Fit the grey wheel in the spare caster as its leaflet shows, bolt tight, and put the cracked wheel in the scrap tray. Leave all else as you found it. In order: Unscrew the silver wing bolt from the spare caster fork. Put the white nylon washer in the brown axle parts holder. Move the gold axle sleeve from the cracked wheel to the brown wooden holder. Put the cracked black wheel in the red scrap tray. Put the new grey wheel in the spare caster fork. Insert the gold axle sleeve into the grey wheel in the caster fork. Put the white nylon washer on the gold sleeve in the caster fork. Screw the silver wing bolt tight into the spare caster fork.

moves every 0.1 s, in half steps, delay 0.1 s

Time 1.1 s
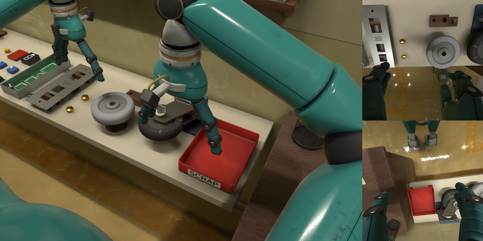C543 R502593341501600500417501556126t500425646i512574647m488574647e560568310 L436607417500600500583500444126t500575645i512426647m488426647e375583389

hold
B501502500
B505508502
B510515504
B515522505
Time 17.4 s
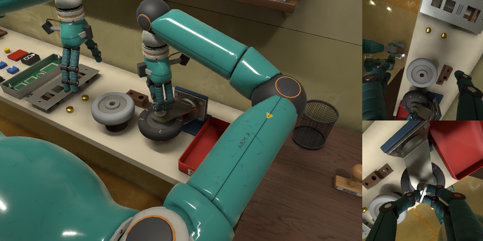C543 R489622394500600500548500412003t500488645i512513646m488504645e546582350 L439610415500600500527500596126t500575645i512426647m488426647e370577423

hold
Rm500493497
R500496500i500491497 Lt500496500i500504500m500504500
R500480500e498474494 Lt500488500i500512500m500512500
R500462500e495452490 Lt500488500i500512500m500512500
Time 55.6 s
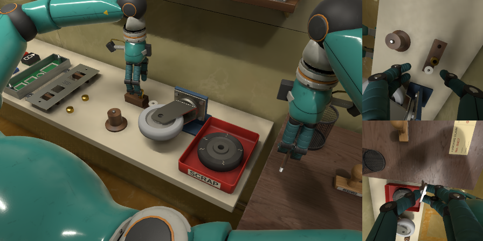C543 R552600339500600500467500406002t500489645i512512646m488504645e571572273 L472630430499600496524504597053t500541646i512472647m488471647e399584429

L498520534t500488500i500503500m500504500
L499516526t500488500
L499508514t500493498i500507498m500507498
Lt500497500i500501500m500501500
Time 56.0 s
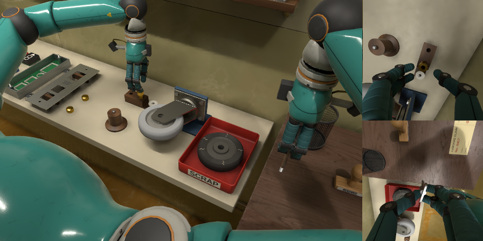C543 R552600339500600500467500406002t500489645i512512646m488504645e571572273 L472634436499600495526505596035t500528646i512476647m488476647e399586429

Lt500498500
hold
Lt500499500
Li500499500m500499500
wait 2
L500510500t500498499i500502499m500502499
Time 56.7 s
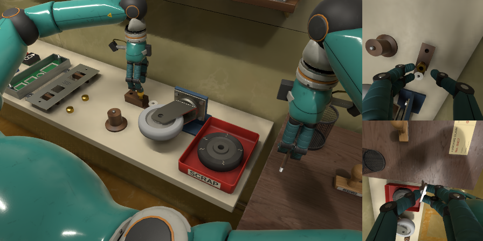C543 R552600339500600500467500406002t500489645i512512646m488504645e571572273 L472634437499600496526505596031t500525645i512476647m488476647e399586429

L502520498t500495499i500505499m500505499
L502524498500498502500t500499500i500501500m500502500
L500518500t500496499i500503499m500503499
L500514500t500497501i500504501m500504501
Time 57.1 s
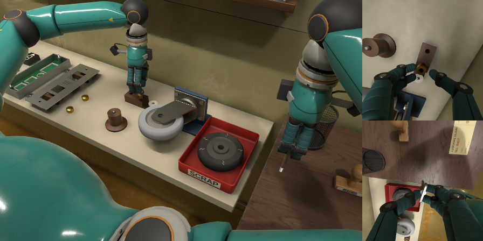C543 R552600339500600500467500406002t500489645i512512646m488504645e571572273 L472638436498600495525505597026t500522645i512479646m488479646e399588430

L500512500
L500508500t500497501m500504501e498498500
Lt500496500i500505500m500505500e500496500
Re498496500 Lt500495500i500506500m500506500
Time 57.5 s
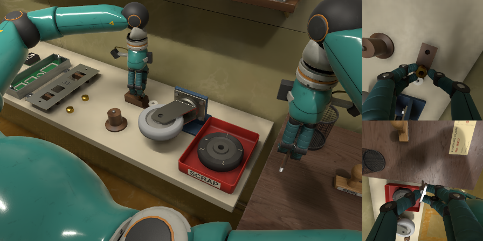C543 R552600339500600500467500406002t500489645i512512646m488504645e571572273 L472640436498600496525505597017t500518645i512483647m488484647e399588430

Lt500495500i500506500m500506500
Lt500497499i500503499m500503499
Lt500491496i500506497m500507497
L500498500t500485493i500510495m500511495
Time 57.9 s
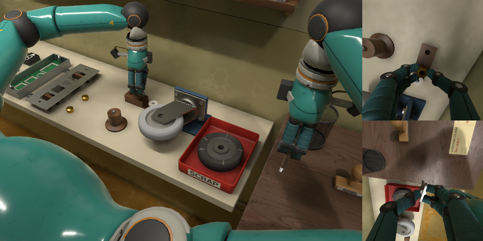C543 R552600339500600500467500406002t500489645i512512646m488504645e571571273 L472640436498600496525505597013t500516646i512486647m488486647e399588430

L500488500t500485493i500511495m500511495
L500476498t500485493i500512495m500512495
L500464498t500485494
L500456494
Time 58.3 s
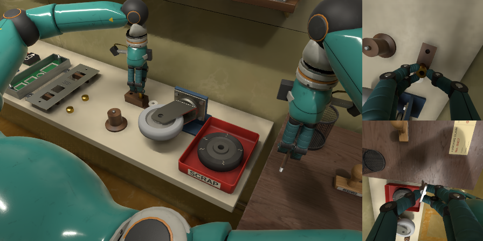C543 R552600339500600500467500406002t500489645i512512646m488504645e571571273 L472636436498600496525505597011t500515645i512486646m488487647e399586429

L503464474
L507474450
L513470439
L521458439
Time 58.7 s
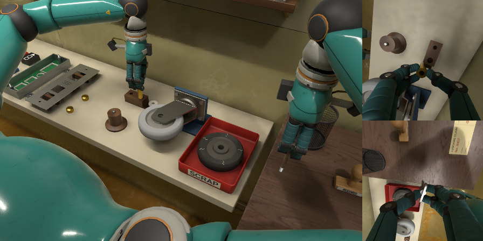C543 R552600339500600500467500406002t500489645i512512646m488504645e571571273 L473628427499600496525504597011t500515645i512486646m488487647e400582429

L529446439
L535440440
L541450440
L547466440
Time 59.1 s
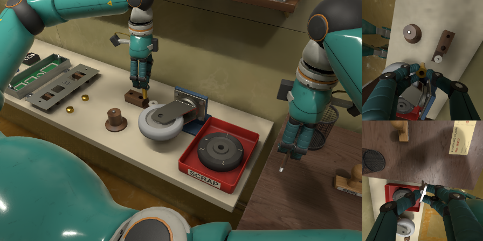C543 R552600339501600500467500406002t500489645i512512646m488504645e571571273 L480617414499600496525504597011t500515645i512486646m488487647e409576426

L551484441
L551496445
L540502458
L527502471
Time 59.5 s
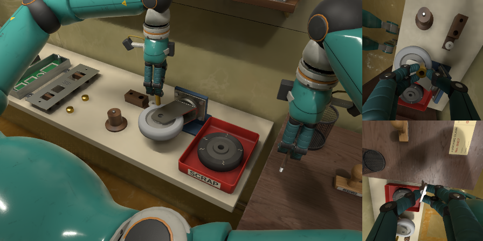C543 R553600339501600500467500406002t500489645i512512646m488504645e571571273 L490615402498600496525505597011t500515645i512486646m488487647e421575423

L513502485
hold
hold
hold
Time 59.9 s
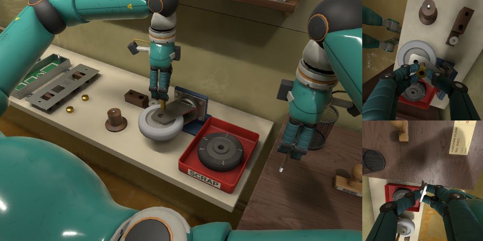C543 R552600339500600500467500406002t500489645i512512646m488504645e571571273 L492615400498600496525505597011t500515645i512486646m488487647e423574422

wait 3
L500500498
L498500494
L497500490
L497500488
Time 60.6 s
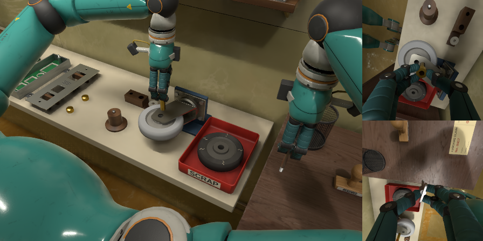C543 R552600339500600500467500406002t500489645i512512646m488504645e571571273 L492616399498600496525505597011t500515645i512486646m488487647e423574423

L497500488502500500500
L497502490
L495504490
L495504490
